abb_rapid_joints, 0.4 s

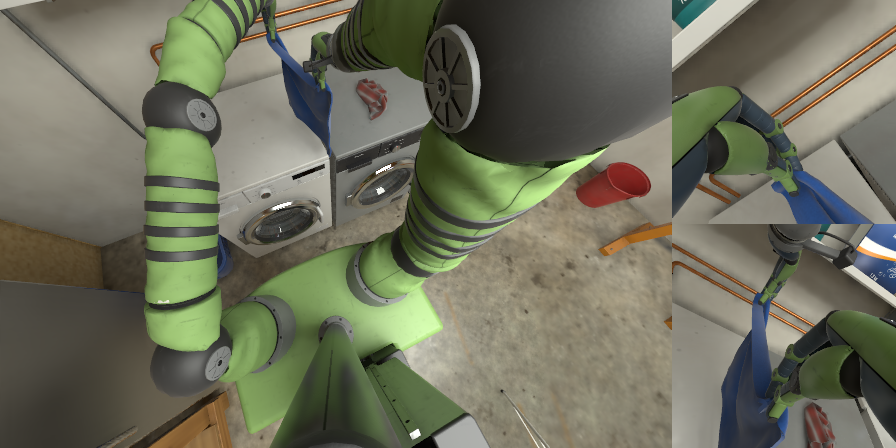R joints -95 32 -101 131 -75 -10 84, 572 -232 331, 31 0 -95, 95 -8 31, 2, tips 14 29 146, 23 46 145, 6 46 144. L joints -33 67 11 36 -61 53 48, 826 -178 331, 22 0 -97, -97 9 -22, 0, tips 13 -32 146, 24 -46 145, 7 -47 144. Torso joints 525. Camera 24 -24 762, 33 -15 -93, -42 -91 0
T_ROB_R: MoveAbsJ [-94.6,32.1,-101.3,130.5,-75.3,-10.4,84.2], vmax, fine, tool0;
T_ROB_R: g_MoveTo 1.7;
T_ROB_R: Set_thumb [14.3,29.2,146.2];
T_ROB_R: Set_index [23.2,45.6,144.8];
T_ROB_R: Set_middle [5.7,46.2,144.5];
T_ROB_L: MoveAbsJ [-32.6,67.3,11.1,35.8,-61.5,52.8,47.7], vmax, fine, tool0;
T_ROB_L: g_MoveTo 0.0;
T_ROB_L: Set_thumb [13.4,-31.8,146.2];
T_ROB_L: Set_index [24.0,-46.3,144.7];
T_ROB_L: Set_middle [6.7,-47.3,144.5];
Set_torso [524.8];

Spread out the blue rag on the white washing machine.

T_ROB_R: MoveAbsJ [-85.5,35.9,-87.1,128.2,-73.4,-9.9,86.5], vmax, fine, tool0;
T_ROB_R: g_MoveTo 0.0;
T_ROB_R: Set_thumb [15.7,44.6,145.3];
T_ROB_R: Set_index [20.3,35.0,139.7];
T_ROB_R: Set_middle [5.5,40.4,141.3];
T_ROB_L: MoveAbsJ [-28.1,68.4,12.3,36.6,-59.6,51.1,44.3], vmax, fine, tool0;
T_ROB_L: Set_thumb [15.6,-46.8,145.2];
T_ROB_L: Set_index [21.0,-36.3,140.0];
T_ROB_L: Set_middle [6.1,-41.4,141.5];
